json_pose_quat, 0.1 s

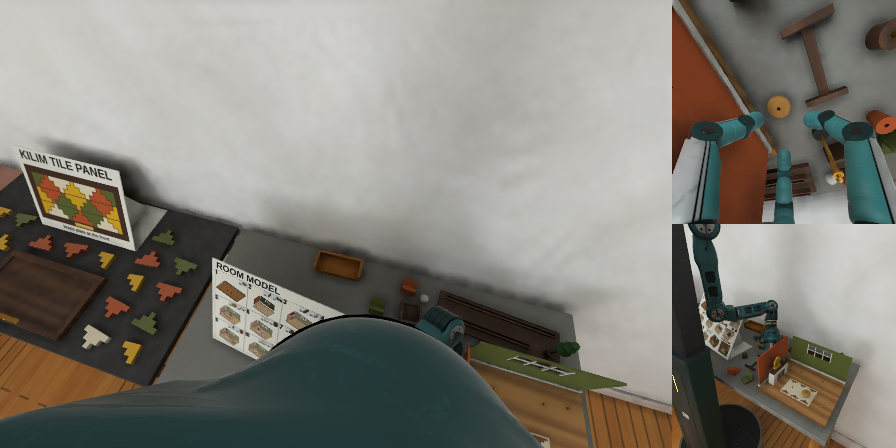R 248 -208 86, 4 -4 -100, 82 57 1, 54, tips 0 -36 153, 31 18 152, -30 18 152. Base. Camera 99 17 922, 54 13 -83, 24 -97 0
{"arm": {"position": [0.248, -0.208, 0.086], "rotation": [0.026, 0.465, 0.885, -0.010], "gripper": 0.054, "thumb": [0.000, -0.036, 0.153], "index": [0.031, 0.018, 0.152], "middle": [-0.030, 0.018, 0.152]}, "base": [0.000, 0.000, 0.000]}

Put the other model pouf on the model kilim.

{"arm": {"position": [0.243, -0.207, 0.068], "rotation": [0.006, 0.447, 0.894, -0.006], "gripper": 0.055, "index": [0.030, 0.017, 0.152], "middle": [-0.031, 0.017, 0.152]}}
